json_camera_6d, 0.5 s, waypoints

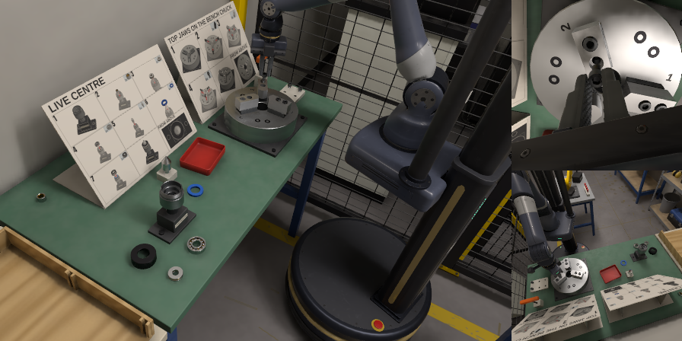R 30 -328 1385, -11 73 68, 99 6 9, 14. Base. Camera 863, 11 -73 -67
{"arm": {"position": [0.030, -0.328, 1.385], "rotation": [-0.019, -0.682, 0.731, 0.994, 0.064, 0.086], "gripper": 0.014}, "base": [0.000, 0.000, 0.000]}

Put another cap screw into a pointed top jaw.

{"arm": {"position": [0.030, -0.324, 1.390], "rotation": [-0.019, -0.680, 0.732, 0.994, 0.066, 0.088], "gripper": 0.010}, "base": [0.000, 0.000, 0.000]}
